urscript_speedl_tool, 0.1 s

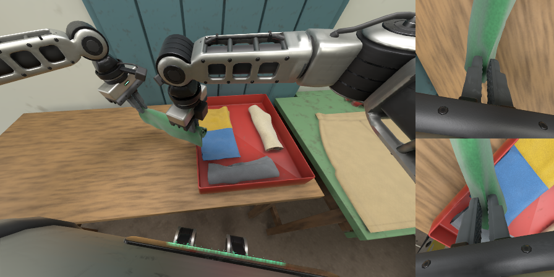R -42 310 288, 4 98 20, 43 -19 88, 10. L -227 311 376, 14 98 14, -42 19 -89, 8. Base. Head 8 52. Camera 1277, 0 79 62, 100 0 0

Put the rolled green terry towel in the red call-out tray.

speedl(in_tool([-0.005, 0.003, 0.003, 0.00, 0.00, 0.00]), a=5) # right
rq_move(240) # right
speedl(in_tool([0.000, 0.000, 0.000, 0.00, 0.00, 0.00]), a=5) # left
rq_move(241) # left
set_base([0.000, 0.000, -0.44])
set_head([0.00, 0.00])
